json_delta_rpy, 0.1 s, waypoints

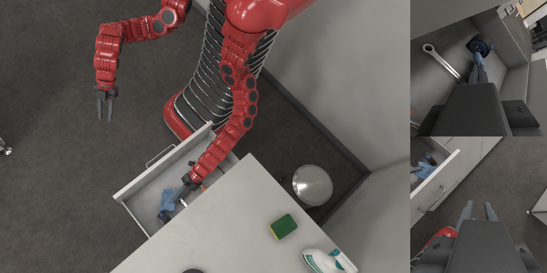R 639 1 277, 46 32 -83, 57 -82 0, 29. L 613 408 58, 81 7 -58, 51 -58 64, 2. Camera 739 561 1395, -29 -21 -93, -75 66 9

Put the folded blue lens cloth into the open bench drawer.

{"right": {"position": {"x": -0.3, "y": -0.5, "z": 0.2}, "rotation": {"roll": 0.0, "pitch": 0.0, "yaw": 0.5}}, "left": {"position": {"x": -12.5, "y": 10.3, "z": -21.7}, "rotation": {"roll": 4.8, "pitch": 4.0, "yaw": -0.5}, "grip": 0.00}}
